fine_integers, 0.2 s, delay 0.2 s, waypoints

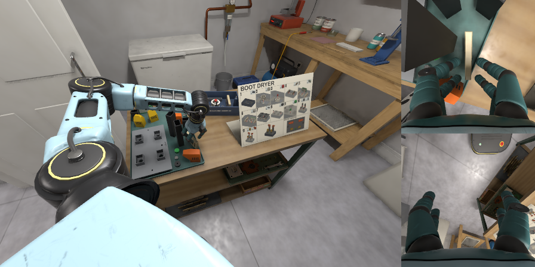R 382 -260 313, 0 0 -100, 0 100 0, 112, tips 19 -66 131, 19 66 131, -19 66 131, -19 -66 131. L 424 382 80, 4 21 -98, 98 -18 0, 27, tips 18 22 131, 19 -21 131, -19 -21 131, -19 21 131. Base. Head 42 48. Camera 111 53 603, 49 45 -74, 67 -74 0
38186,-26032,31322,-18,-31405,-26,11170,1858,-6584,13116,1857,6569,13122,-1857,6569,13122,-1857,-6569,13122,42448,38204,8029,-22966,-19220,-2432,2658,1839,2159,13131,1857,-2119,13093,-1857,-2104,13085,-1857,2114,13135,0,0,0,7343,8388

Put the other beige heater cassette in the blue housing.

38137,-25992,31351,-19,-31415,-30,11170,1858,-6583,13117,1857,6567,13123,-1857,6566,13123,-1857,-6567,13123,42299,38070,4829,-22977,-19230,-2440,2693,1840,2155,13134,1857,-2111,13098,-1857,-2097,13091,-1857,2198,13145,32,-24,-7,7337,8388
